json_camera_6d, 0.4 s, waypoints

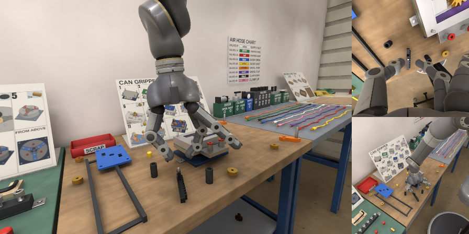R 8 79 373, 11 97 22, 99 -12 5, 26, tips 0 -26 176, 30 124 157, 0 23 178, -30 124 157. Base. Camera 241, -6 -97 -22
{"arm": {"position": [0.008, 0.079, 0.373], "rotation": [-0.077, -0.215, 0.974, 0.991, -0.123, 0.051], "gripper": 0.026, "thumb": [0.000, -0.026, 0.176], "index": [0.030, 0.124, 0.157], "middle": [0.000, 0.023, 0.178], "ring": [-0.030, 0.124, 0.157]}, "base": [0.000, 0.000, 0.000]}

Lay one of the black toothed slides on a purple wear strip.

{"arm": {"position": [0.004, 0.085, 0.367], "rotation": [-0.078, -0.210, 0.975, 0.991, -0.119, 0.053], "gripper": 0.025, "thumb": [0.000, -0.025, 0.175], "index": [0.030, 0.124, 0.158], "middle": [0.000, 0.023, 0.177], "ring": [-0.030, 0.124, 0.158]}, "base": [0.000, 0.000, 0.000]}
